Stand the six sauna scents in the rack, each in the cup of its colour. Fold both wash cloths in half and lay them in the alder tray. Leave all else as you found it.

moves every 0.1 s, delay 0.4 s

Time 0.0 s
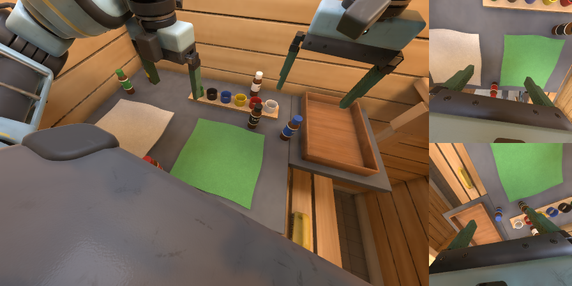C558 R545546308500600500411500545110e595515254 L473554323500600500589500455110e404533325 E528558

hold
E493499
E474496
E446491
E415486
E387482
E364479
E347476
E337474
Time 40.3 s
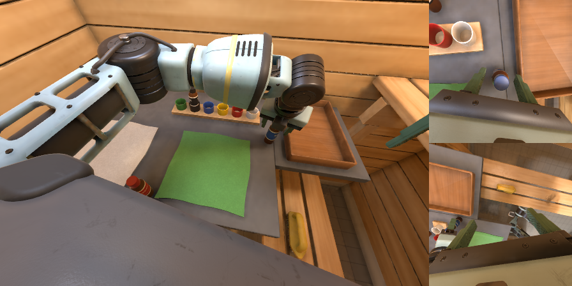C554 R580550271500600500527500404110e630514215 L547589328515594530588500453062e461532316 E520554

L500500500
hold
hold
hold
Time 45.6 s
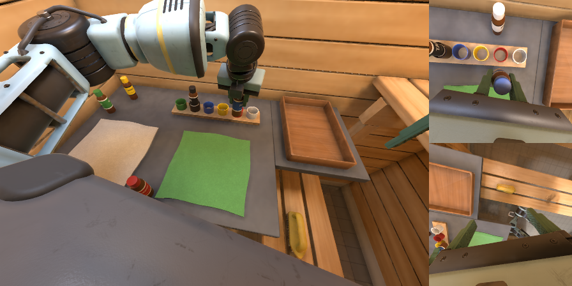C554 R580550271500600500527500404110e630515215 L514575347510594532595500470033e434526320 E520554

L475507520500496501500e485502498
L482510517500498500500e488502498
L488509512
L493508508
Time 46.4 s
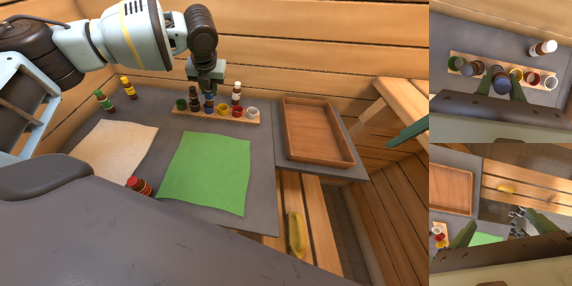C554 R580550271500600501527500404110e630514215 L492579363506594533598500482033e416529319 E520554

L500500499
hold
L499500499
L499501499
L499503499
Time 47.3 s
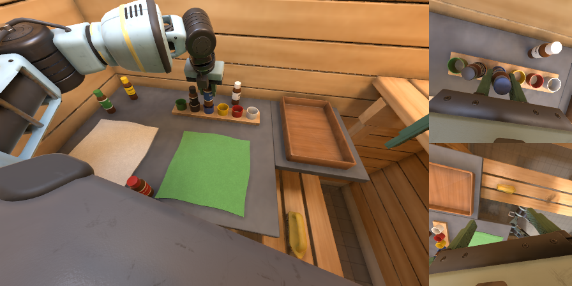C554 R580550271500600500527500404110e630514215 L491580364506594533598500482033e416530319 E520554

L500505500
L500505500
L499506500
L500505499
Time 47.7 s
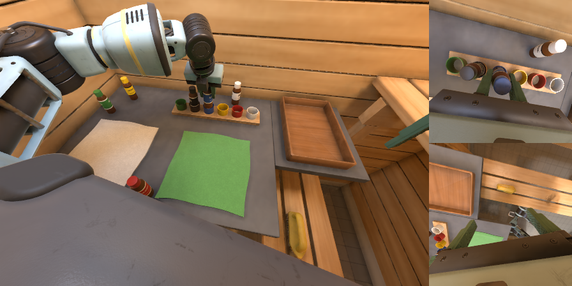C554 R580550271500600500527500404110e630514215 L491582363506594533598500482033e415531319 E520554

L500505499
L500505499
L500505499
L500505499
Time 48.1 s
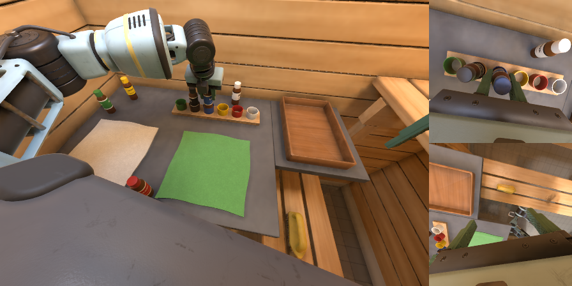C554 R580550271500600500527500404110e630514215 L491584364506594534598500482033e415532319 E520554

L500505499
L500504499
L500503499
hold
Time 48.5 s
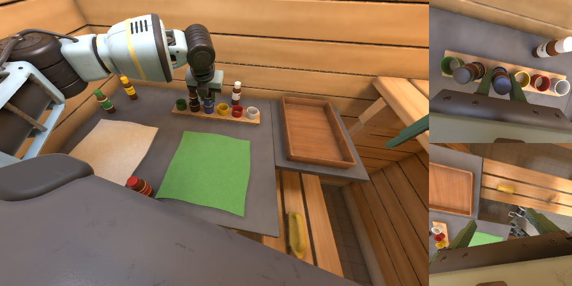C554 R580550271500600500527500404110e630514215 L491586364506594534598500482033e415533319 E520554

hold
L499501499500500500514
L499501499500500500508
hold
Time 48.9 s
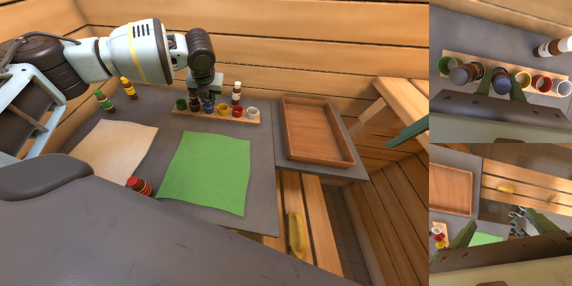C554 R580550271500600500527500404110e630514215 L491588364506594534598500482033e415534319 E520554

hold
hold
hold
hold
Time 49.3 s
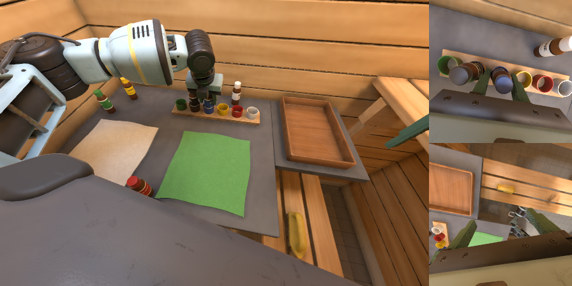C554 R580550271500600500527500404110e630514215 L491588363506594534598500482041e415534319 E520554

hold
L500496500
L500490499
L499481497
L499473497e499485499
L499469496e501482499
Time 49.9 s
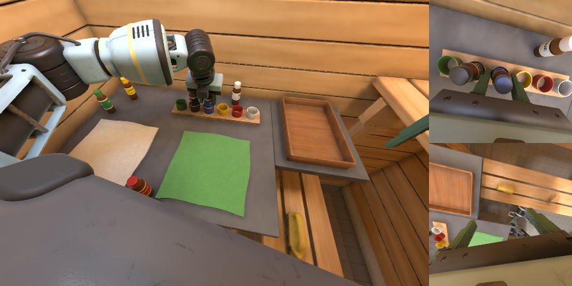C554 R580550271500600500527500404110e630514215 L491588363506594534598500482041e415534319 E520554

L499471496
L499478497
L499488498
L500494500
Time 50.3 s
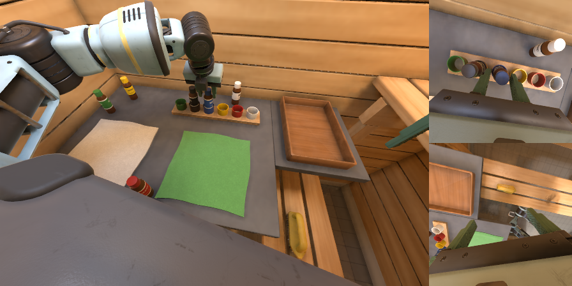C554 R580550271500600500527500404110e630514215 L490579362506594534598500482041e414530318 E520554

L500497500
hold
hold
L503501502500499500517
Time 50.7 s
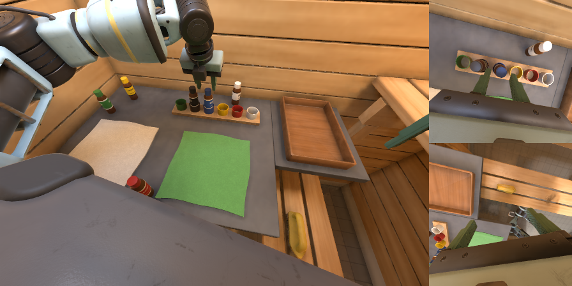C554 R580550271500600500527500404110e630514215 L490571361506594534598500482041e414526318 E520554

L506501505
L513500508
L519499512
L526499516
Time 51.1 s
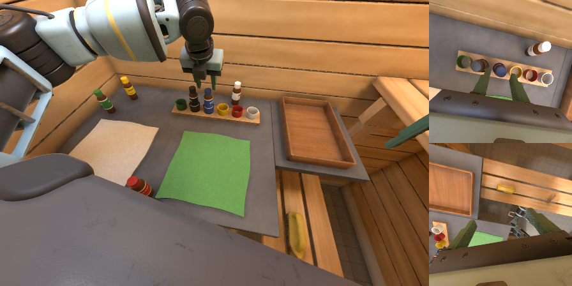C554 R580550271500600500527500404110e630514215 L490571361506594534598500482041e414526318 E520554

L529500519
L530500520
Re500501500 L530500520500500500500e540498500
L530502520e541498498
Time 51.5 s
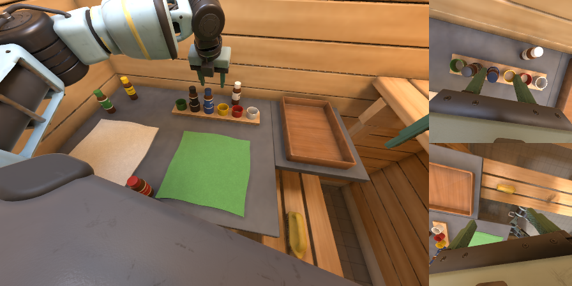C554 R580550271500600500527500404110e630514215 L496571365506594534599500483058e420526319 E520554

L530505519
L524510516
L518513512
L510512508
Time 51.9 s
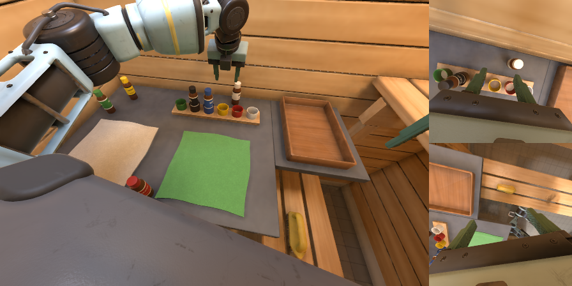C554 R580550271500600500527500404110e630514215 L509570374505594533599500483058e436526320 E520554

L506508505
hold
L501502500
hold
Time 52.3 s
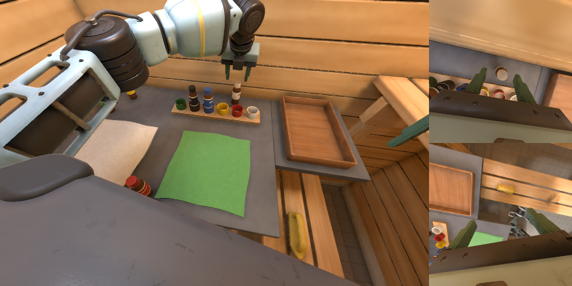C554 R580549271500600501527500404110e630514215 L519574380506594533599500483058e451528318 E520554

hold
L500502500
L500505500
L500511499
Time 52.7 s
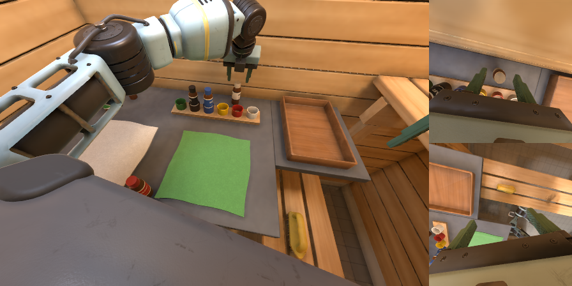C554 R580549271500600501527500404110e630514215 L520576381506594533599500483058e454529318 E520554

L500516499
L500521499
L500523498
L500522498
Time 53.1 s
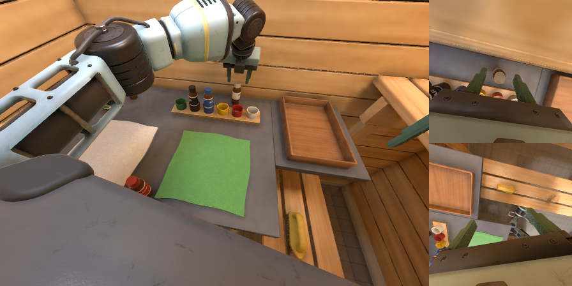C554 R580549271500600501527500404110e630514215 L520578381506594534599500483058e454530318 E520554

L501519499
L501513500
L501508500
hold
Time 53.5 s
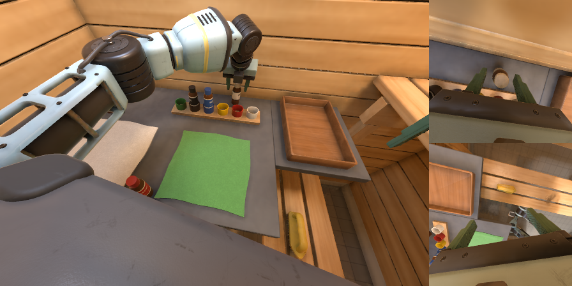C554 R580549271500600500527500404110e630514215 L520586380506594533599500483058e453534318 E520554

hold
hold
L500500500500500500460
L500500500500500500460
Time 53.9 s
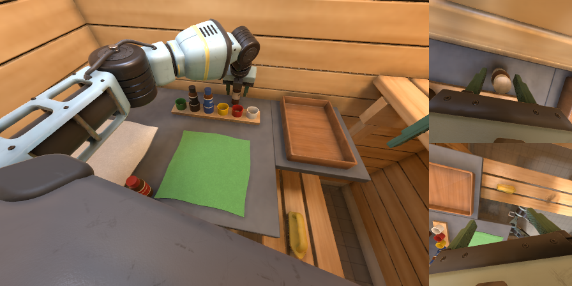C554 R580549271500600500527500404110e630514215 L520592380506594533599500483058e453537318 E520554

L500500500500500500460
L500500500500500500463
hold
hold
hold
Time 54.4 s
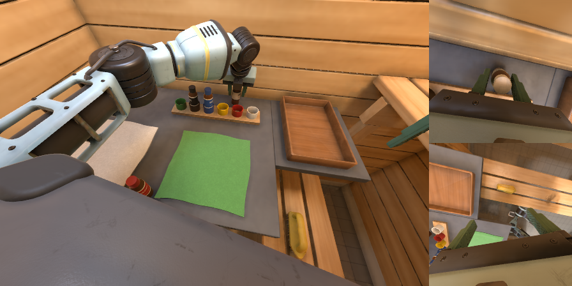C554 R580549271500600501527500404110e630514215 L520592380506594534599500483033e453537318 E520554

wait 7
L500498500
L500496500
L500492500e501492500
L500489500
L501485500
L500482499
L500477500
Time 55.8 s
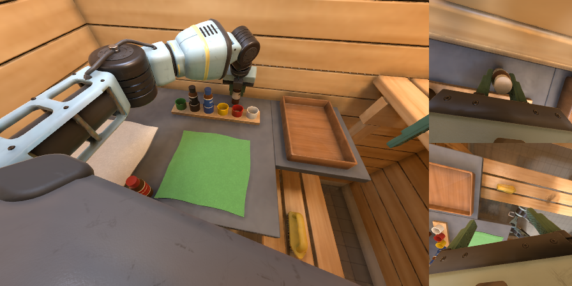C554 R580549271500600500527500404110e630514215 L520591380506594533599500483033e453536318 E520554

L501475499
L504476493
L508479486
L512488480
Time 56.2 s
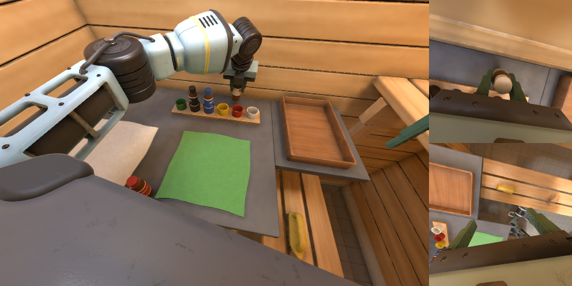C554 R580550271500600500527500404110e630514215 L520585380506594534599500483033e453534318 E520554

L514495476
L515500474e503495499
L515500475
L515500475
